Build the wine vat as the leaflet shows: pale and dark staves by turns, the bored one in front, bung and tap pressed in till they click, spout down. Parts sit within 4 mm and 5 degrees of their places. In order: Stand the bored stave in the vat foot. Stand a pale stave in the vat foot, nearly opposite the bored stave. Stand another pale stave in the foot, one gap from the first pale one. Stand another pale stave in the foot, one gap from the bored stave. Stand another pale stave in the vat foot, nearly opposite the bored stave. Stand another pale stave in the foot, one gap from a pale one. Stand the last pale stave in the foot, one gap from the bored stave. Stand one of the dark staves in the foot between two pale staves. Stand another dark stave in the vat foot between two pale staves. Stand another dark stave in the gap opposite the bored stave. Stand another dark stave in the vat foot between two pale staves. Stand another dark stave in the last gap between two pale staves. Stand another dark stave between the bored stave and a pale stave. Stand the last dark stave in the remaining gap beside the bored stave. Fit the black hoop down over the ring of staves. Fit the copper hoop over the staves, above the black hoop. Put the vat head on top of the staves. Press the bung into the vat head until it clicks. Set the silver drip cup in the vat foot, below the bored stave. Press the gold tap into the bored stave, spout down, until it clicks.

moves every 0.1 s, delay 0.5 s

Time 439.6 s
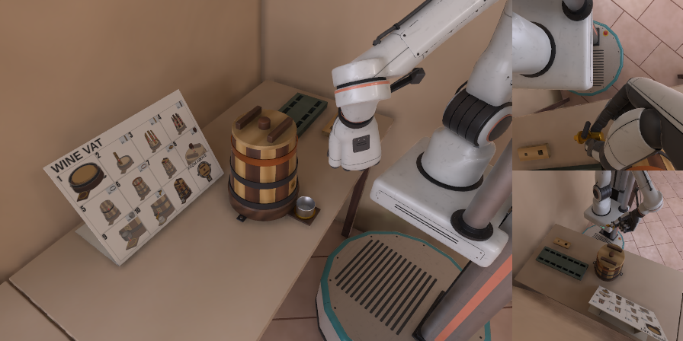C543 R561628418497550587531583454000t523551675i524582677m509564589r485560580l469560572e628527422

R495513496505484492500
R496513497505484491500
R495513498505484491500
R495513499505484491500
R495513499506484491500
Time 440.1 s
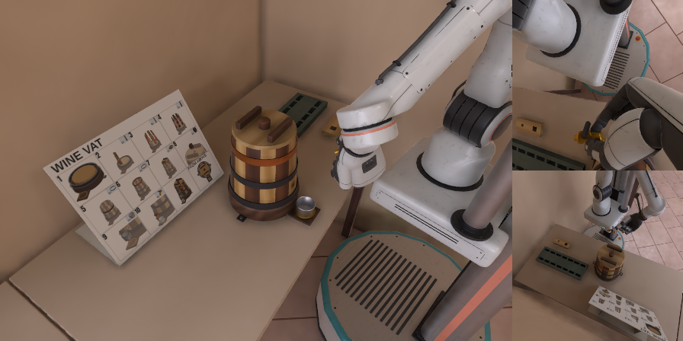C543 R558635416476545586557578474000t523551675i524582677m509564589r485560580l469560572e621529417

R495514498506484491500
R495514498506484491500
R496514499506484490500
R496515500506485490500
R495515499506485490500
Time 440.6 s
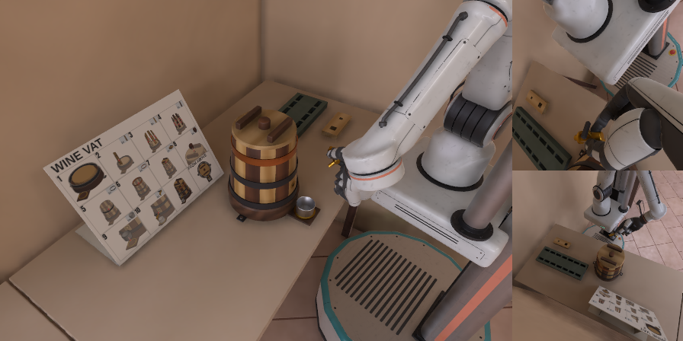C543 R554642414458542580573568502000t523551675i524582677m509564589r485560580l469560572e614531409

R496516499507485490500
R497516499507485490500t504521493
R497516499507485490500
R497515499507485490500
R498516500507486489500
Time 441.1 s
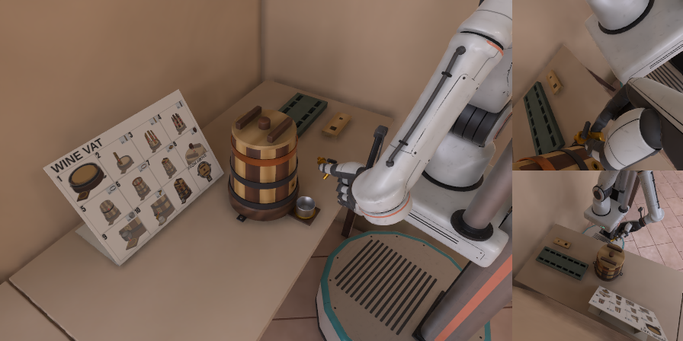C543 R550649413443542571579552532000t523551675i524582677m509564589r485560580l469560572e609535402

R498516500507486489500
R498515500506487490500
R499513500505489492500
R500510500505491493500
R500508500504493494500
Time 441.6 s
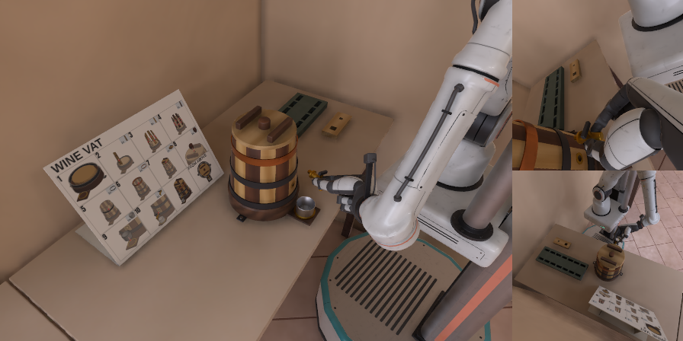C543 R547658412433545559574531560001t523551675i524582677m509564589r485560580l469560572e604540393

R500504500502496497500
R500501501
hold
hold
hold
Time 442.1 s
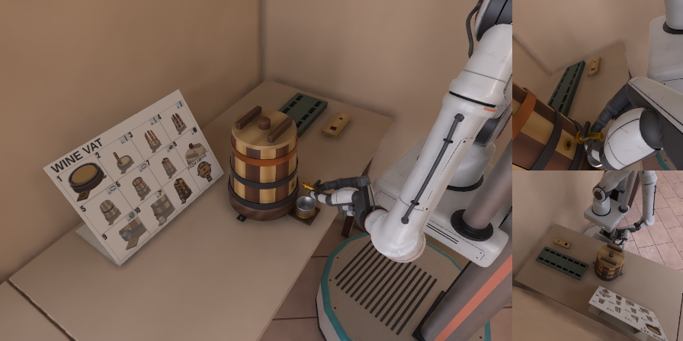C543 R545666411429551549562511578001t523551675i524582677m509564589r485560580l469560572e601544386

hold
hold
R500500502
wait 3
R501500501501498498500
R500502502502497497500
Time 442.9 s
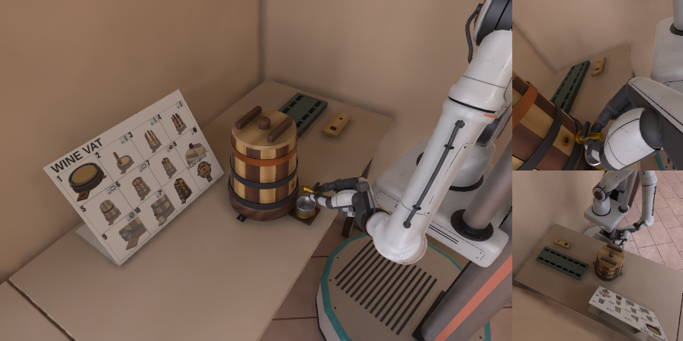C543 R545667411429552548559507580001t523551675i524582677m509564589r485560580l469560572e601545385

hold
hold
hold
R500500501
R498500502
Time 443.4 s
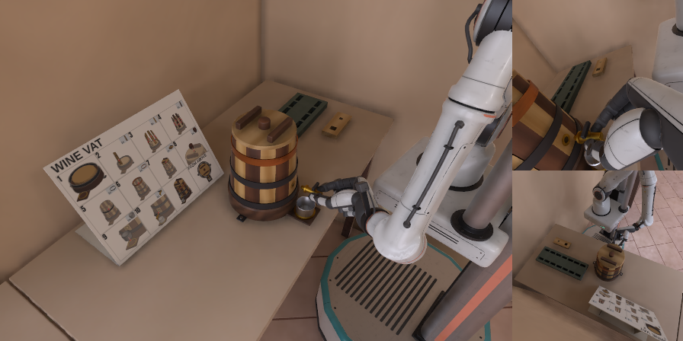C543 R545668411429553547558505581001t523551675i524582677m509564589r485560580l469560572e601545385

R496500504
R495499505
R494499504499500499500
R494500503
R495500503
R496500503500501500500
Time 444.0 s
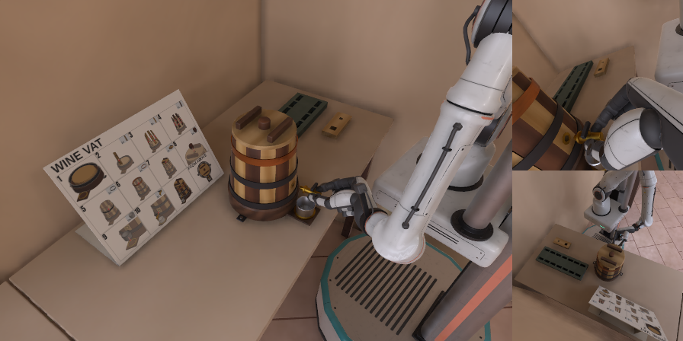C543 R544668412429553547557504582001t523551675i524582677m509564589r485560580l469560572e600545385

R497499502
R498499502
hold
hold
hold
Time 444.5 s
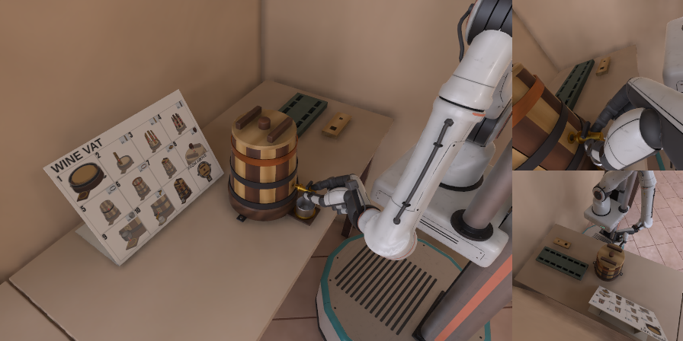C543 R541668414430554547558504582001t523551675i524582677m509564589r485560580l469560572e598545386

R500499501
R499499501
R499499501
R499499502
R499499502
R499500502
R499500502
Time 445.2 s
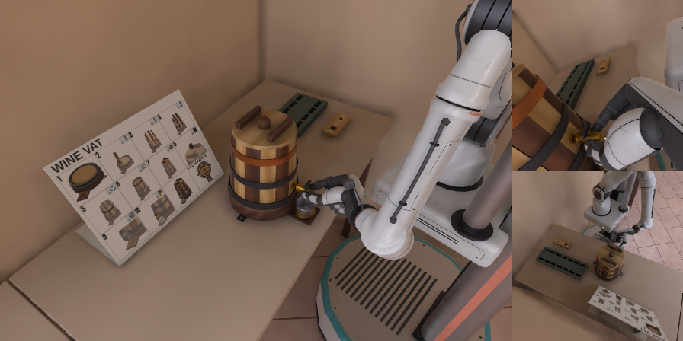C543 R540668414430554547558504581001t523551675i524582677m509564589r485560580l469560572e598546387

R499499502
R499499502
R498499502
R498500502
R498500502
